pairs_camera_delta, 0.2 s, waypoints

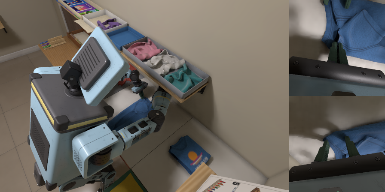R 84 75 1328, -19 53 83, -67 55 -51, 44. L -14 13 1360, 29 81 51, -71 53 -45, 3. Base. Camera 1831, 3 -66 -75

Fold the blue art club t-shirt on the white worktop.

R: position x=+0 y=+1 z=+3 rotation rx=-0.1 ry=+0.2 rz=-0.3 | L: position x=+0 y=+0 z=+0 rotation rx=+0.1 ry=+0.4 rz=-0.3 grip=-3 | base forward=+0 left=+0 turn_left=+0.0
